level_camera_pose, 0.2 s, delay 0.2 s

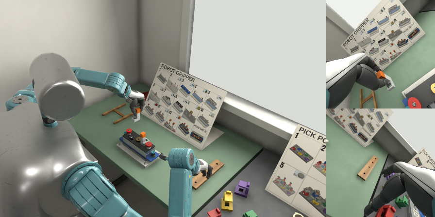R 144 862 771, 0 100 0, 75 0 67, 96, tips 15 -12 123, 21 106 124, 4 106 125. L -100 824 1161, 0 100 0, -68 0 -73, 3, tips 15 -35 124, 16 -62 125, 6 -44 66. Base. Camera 970, 2 57 82, 100 -3 0
R536716443500600500575500567096t500500500i500500500m500500500 L475706540500600500432500427003t500500500i500500500m500500500 B500500500

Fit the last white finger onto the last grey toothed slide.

L473706520500600500431500427000t501484494i502516495m500500497
